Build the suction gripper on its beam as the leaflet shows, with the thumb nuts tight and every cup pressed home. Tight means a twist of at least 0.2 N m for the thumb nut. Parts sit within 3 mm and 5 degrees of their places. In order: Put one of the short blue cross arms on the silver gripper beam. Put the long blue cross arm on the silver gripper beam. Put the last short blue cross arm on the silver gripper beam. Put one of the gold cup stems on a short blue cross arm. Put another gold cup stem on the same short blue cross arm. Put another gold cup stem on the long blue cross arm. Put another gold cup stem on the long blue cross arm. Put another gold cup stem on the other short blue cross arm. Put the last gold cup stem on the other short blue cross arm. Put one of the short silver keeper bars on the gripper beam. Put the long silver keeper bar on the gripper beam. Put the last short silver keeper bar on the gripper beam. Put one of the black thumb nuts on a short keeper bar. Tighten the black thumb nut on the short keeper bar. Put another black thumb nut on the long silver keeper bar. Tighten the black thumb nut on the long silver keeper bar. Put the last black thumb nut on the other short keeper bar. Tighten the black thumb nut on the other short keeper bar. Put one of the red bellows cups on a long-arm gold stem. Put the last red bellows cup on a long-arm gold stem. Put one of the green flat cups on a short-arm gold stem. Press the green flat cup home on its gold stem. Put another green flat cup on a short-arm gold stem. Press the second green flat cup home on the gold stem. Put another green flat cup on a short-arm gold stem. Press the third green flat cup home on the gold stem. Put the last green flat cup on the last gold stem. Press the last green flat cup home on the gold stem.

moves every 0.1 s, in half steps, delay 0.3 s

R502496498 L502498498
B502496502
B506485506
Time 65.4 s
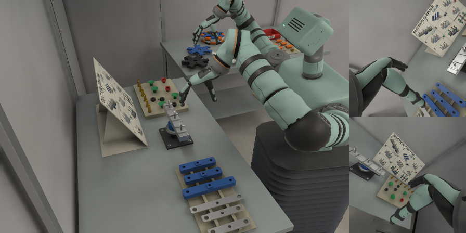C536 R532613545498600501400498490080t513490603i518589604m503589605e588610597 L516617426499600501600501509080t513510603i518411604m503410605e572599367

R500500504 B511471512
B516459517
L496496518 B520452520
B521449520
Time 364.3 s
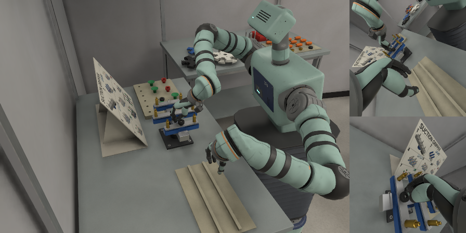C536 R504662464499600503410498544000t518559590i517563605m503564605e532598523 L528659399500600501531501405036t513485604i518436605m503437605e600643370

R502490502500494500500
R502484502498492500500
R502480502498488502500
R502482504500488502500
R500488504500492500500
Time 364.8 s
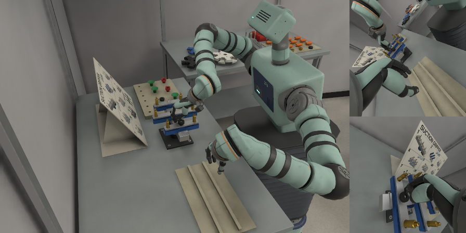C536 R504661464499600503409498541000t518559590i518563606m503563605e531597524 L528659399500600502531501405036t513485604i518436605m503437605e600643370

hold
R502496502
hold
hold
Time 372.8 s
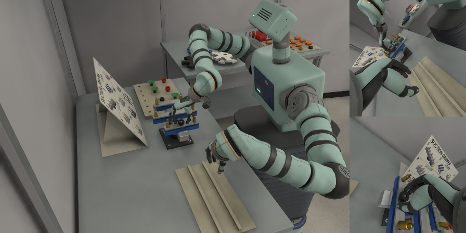C536 R503662464498600502401498511033t513517605i518563606m503562606e525601531 L528659399500600501531501405036t513485604i518436605m503437605e600643370

R500496502500490500500
hold
hold
Rt500503500i500495500m500496500
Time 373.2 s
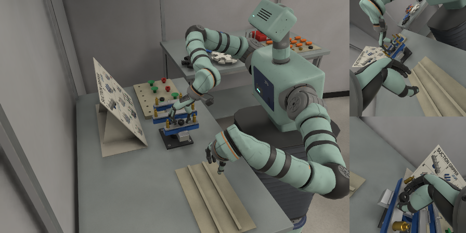C536 R502662464497600502400497493033t513517605i518563606m503562606e522604537 L528659399500600501532501405036t513485604i518436605m503437605e600643370

Rt500505500i500493500m500494500
R502498504i500493500m500494500
Rt500505500i500493500m500494500
Rt500504500i500493500m500494500
Rt500499500i500498499m500496499
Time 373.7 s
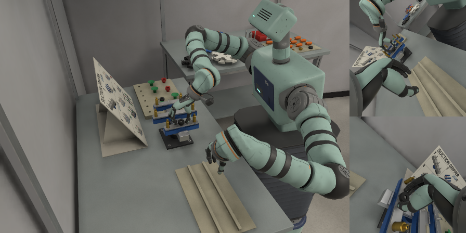C536 R502662464497600502400498493025t513520605i518558606m504558606e521604537 L528659399500600501532501405036t513485604i518436605m503437605e600643370

Rt501513496i500489496m500496497
Rt502527490i499482492m500492496
Rt504536483i499476489m501489494
Rt504534484m501489495
Ri499476489m501488495
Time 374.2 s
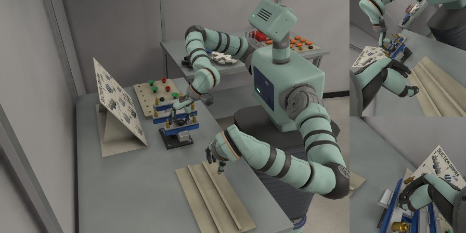C536 R502662464498600502400498493019t513522604i518553606m503553605e521604537 L528659399500600501531501405036t513485604i518436605m503437605e600643370

hold
hold
R502496502500510500500
R502496502500520500500
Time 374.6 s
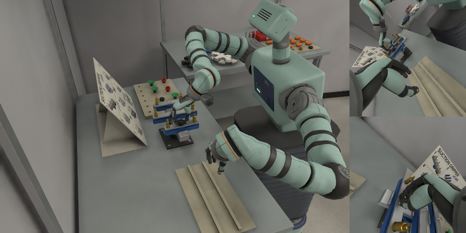C536 R502662464497600502400498493017t514523604i519553605m504553605e521604537 L528659399500600501531501405036t513485604i518436605m503437605e600643370

R502496502500522500500
R502496502500522500500
R502496504500522500500
R502494504498522500500
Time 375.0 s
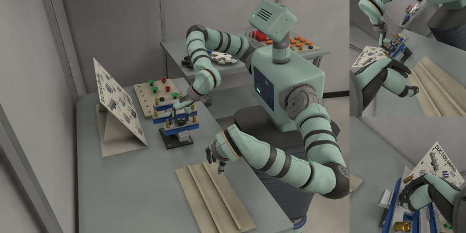C536 R502662464498600502400498505016t512524604i520552605m504553605e523602534 L528659399500600501531501405036t513485604i518436605m503437605e600643370

R502496504498522500500
R502496504500524500500
R504496504500524500500t509533484
R504496506500522500500
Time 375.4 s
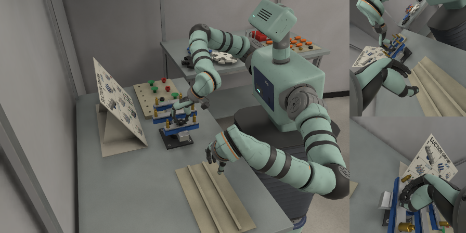C536 R503662464498600502402498519016t509524604i520552605m504554605e526600531 L528659399500600502531501405036t513485604i518436605m503437605e600643370

R504496506500522500500t512533484m500486494
R504496506500522500500
R504496506500514500500t514533484
hold
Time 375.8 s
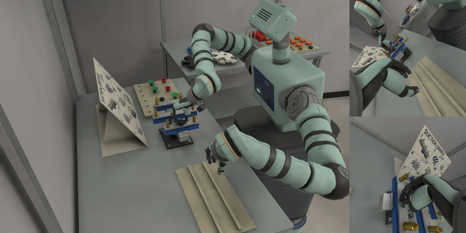C536 R503662464499600502407498538016t507524603i520551605m504555606e530598525 L528659399500600502531501405036t513485604i518436605m503437605e600643370

Rt516533483m499485493
hold
Rt513526490i496482492m500488495
Rt504509498i498494498m502496499
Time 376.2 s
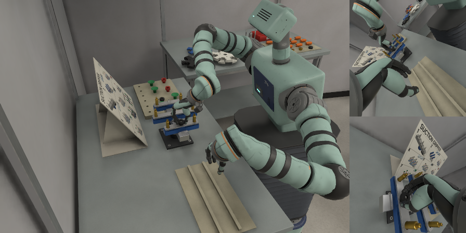C536 R503662463499600502410498543016t506524603i521551605m504555606e531598523 L528659399500600502531501405036t513485604i518436605m503437605e600643370

Rt499499500i501500500m502501501
Rt500499500i501500500m501502500
Rt501499500i500501500m501502500
Rt501498500i500502500m501502500
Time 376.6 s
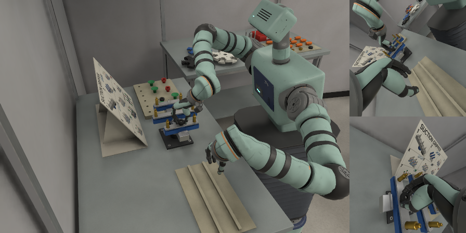C536 R503662464499600502410498543018t505523604i520552605m504555606e531598524 L528659399500600502531501405036t513485604i518436605m503437605e600643370

Rt502495500i500505500m500505500
Rt504493500i499508499m499506499
Rt505495500i497508499m499504499
R502496502t504498501i497504500
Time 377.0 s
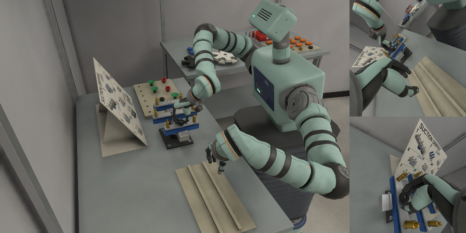C536 R503662464499600502410498543022t506521604i521555606m505558606e531598523 L528658399500600501531501405036t513485604i518436605m503437605e600643370

Rt503500501
Ri499499500
hold
hold
